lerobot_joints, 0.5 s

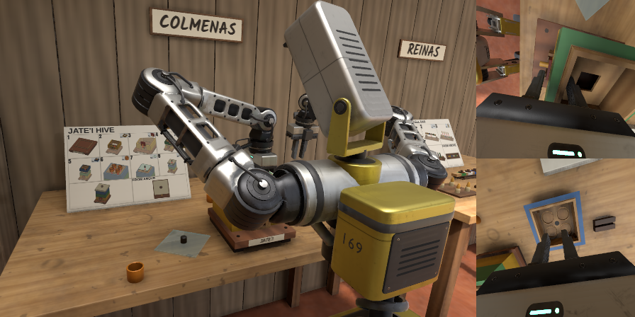R joints 113 39 -98 83 -79 92 44, 527 -209 1022, 16 0 -99, 0 -100 0, 24. L joints 132 30 -108 124 -57 75 -6, 300 77 985, 0 0 -100, 100 0 0, 42. Torso joints 329. Base. Camera -406 457 1292, 88 -40 -25, -40 -92 4
{"right_j1.pos": 113.3, "right_j2.pos": 38.7, "right_j3.pos": -98.0, "right_j4.pos": 82.7, "right_j5.pos": -79.4, "right_j6.pos": 92.1, "right_j7.pos": 43.7, "right_grip.pos": 22, "left_j1.pos": 132.1, "left_j2.pos": 30.0, "left_j3.pos": -108.4, "left_j4.pos": 124.1, "left_j5.pos": -57.0, "left_j6.pos": 75.2, "left_j7.pos": -6.4, "left_grip.pos": 38, "t1.pos": 329.4, "forward.pos": 0.0, "left.pos": 0.0, "turn_left.pos": 0.0}

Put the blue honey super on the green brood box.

{"right_j1.pos": 108.8, "right_j2.pos": 42.6, "right_j3.pos": -99.7, "right_j4.pos": 78.8, "right_j5.pos": -78.6, "right_j6.pos": 93.4, "right_j7.pos": 35.8, "right_grip.pos": 45, "left_j1.pos": 136.0, "left_j2.pos": 30.7, "left_j3.pos": -102.8, "left_j4.pos": 117.8, "left_j5.pos": -49.7, "left_j6.pos": 83.9, "left_j7.pos": -9.8, "left_grip.pos": 38, "t1.pos": 329.4, "forward.pos": 0.1, "left.pos": 0.1, "turn_left.pos": 0.0}
